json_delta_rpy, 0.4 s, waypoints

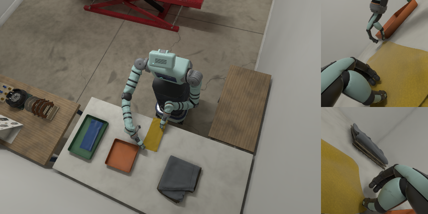R 705 -9 35, 20 27 -94, 54 77 33, 23, tips 12 22 104, 18 57 105, 3 57 105. L 484 83 19, 32 -1 -95, -95 3 -32, 22, tips 13 -22 105, 18 -57 105, 4 -57 105. Base. Camera 826 362 1580, -30 -21 -93, -35 93 -10

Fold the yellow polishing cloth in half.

{"right": {"position": {"x": -25.3, "y": -25.3, "z": 13.8}, "rotation": {"roll": 2.9, "pitch": -1.4, "yaw": -2.1}, "thumb": {"thumb_x": -0.1, "thumb_y": -0.4, "thumb_z": -0.4}, "index": {"index_x": 0.0, "index_y": -0.9, "index_z": -0.5}, "middle": {"middle_x": 0.0, "middle_y": -0.4, "middle_z": -0.5}}, "left": {"position": {"x": 0.7, "y": -0.5, "z": -3.4}, "rotation": {"roll": 0.0, "pitch": -0.1, "yaw": 0.0}, "grip": 0.33, "thumb": {"thumb_x": 0.5, "thumb_y": 4.5, "thumb_z": 0.4}, "index": {"index_x": 0.0, "index_y": 0.1, "index_z": 0.0}, "middle": {"middle_x": 0.0, "middle_y": 0.1, "middle_z": 0.1}}, "base": {"forward": 0.1, "left": 0.2, "turn_left": 0.0}}
